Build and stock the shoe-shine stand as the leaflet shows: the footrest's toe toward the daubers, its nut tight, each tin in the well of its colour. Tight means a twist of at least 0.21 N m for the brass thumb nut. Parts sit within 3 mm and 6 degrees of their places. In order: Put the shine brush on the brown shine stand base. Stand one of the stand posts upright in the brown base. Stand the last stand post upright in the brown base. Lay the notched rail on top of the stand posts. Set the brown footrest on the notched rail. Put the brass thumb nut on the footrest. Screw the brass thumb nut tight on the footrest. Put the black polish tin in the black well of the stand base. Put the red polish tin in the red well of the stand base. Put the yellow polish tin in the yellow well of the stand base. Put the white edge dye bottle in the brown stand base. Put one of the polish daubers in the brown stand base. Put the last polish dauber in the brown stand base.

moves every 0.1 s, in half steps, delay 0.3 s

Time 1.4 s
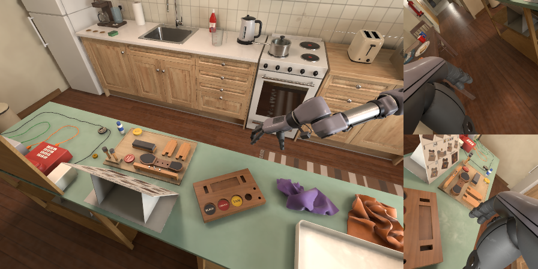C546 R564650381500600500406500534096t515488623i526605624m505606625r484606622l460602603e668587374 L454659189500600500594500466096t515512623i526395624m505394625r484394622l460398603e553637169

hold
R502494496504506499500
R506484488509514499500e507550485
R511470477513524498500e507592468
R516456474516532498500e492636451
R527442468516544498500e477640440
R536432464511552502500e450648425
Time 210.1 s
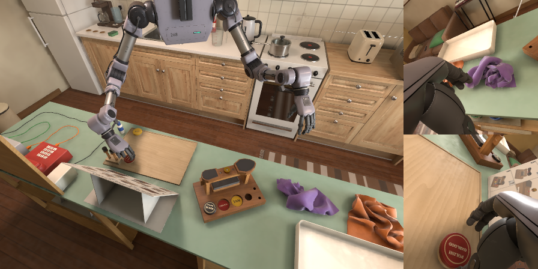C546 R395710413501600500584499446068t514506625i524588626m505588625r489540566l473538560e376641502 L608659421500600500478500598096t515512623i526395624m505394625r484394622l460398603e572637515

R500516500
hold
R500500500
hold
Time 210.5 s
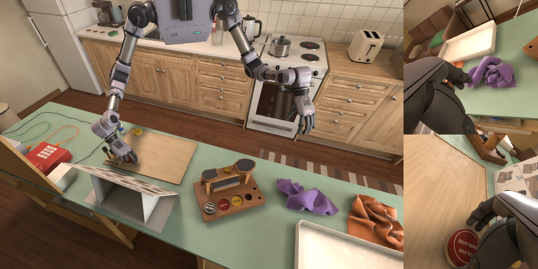C546 R395716414500600500584500446068t514506625i524588626m505588625r489540566l473538560e379642501 L608659421500600500478500598096t515512623i526395624m505394625r484394622l460398603e572637515

Rt501501500i500499500m500498500
Rt501504500i500496500m500495500
Rt500504500m500495500
Rt500504500i500495500m500495500
Rt500504500i500495500m500495500
Rt500504500i500495500m500495500
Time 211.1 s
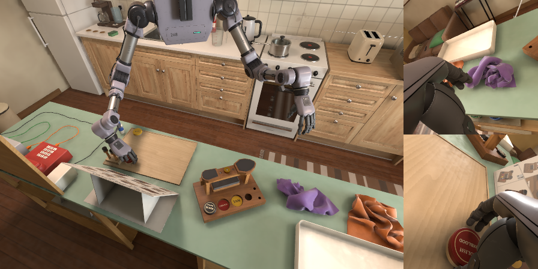C546 R395716414500600500584500446063t515508625i524585626m505585625r489540566l473538560e380642501 L608659421500600500478500598096t515512623i526395624m505394625r484394622l460398603e572637515

Rt500504500i500495500m500495500
Rt500504500i500495500m500495500
Rt500499500i500499500m500499500
Rt500507499i500498499m500497499r500500499l500500499
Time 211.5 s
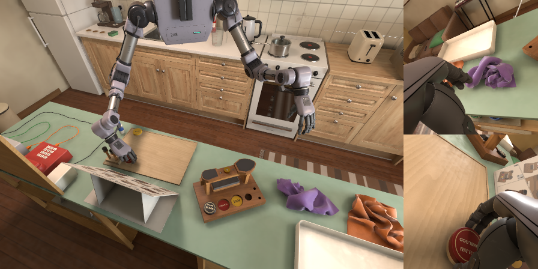C546 R395716414500600500584500446053t515512625i523580626m505579625r489540566l473538560e380642501 L608659421500600500478500598096t515512623i526395624m505394625r484394622l460398603e572637515

Rt501515498i500494499m500494498r500500497l500500497
Rt501520497i499492499m500492498
Ri499491499r500500497l500500498
Rt501520497i499489499m500489498r500500497l500500498
R500496500l500500498
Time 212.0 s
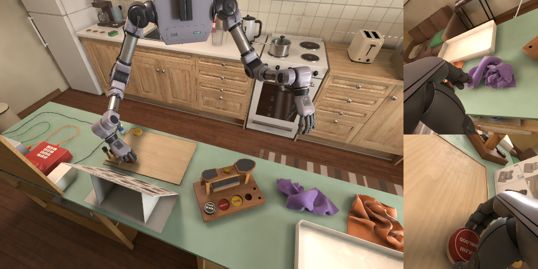C546 R395716414500600500584500446049t515514624i523578625m505578625r489540564l473538557e380642501 L608659421500600500478500598096t515512623i526395624m505394625r484394622l460398603e572637515

R500476500500498500500r500500497l500500498
R496450501500496500500
R488424504500488500500r500501497l500501498
R479406508500478500500
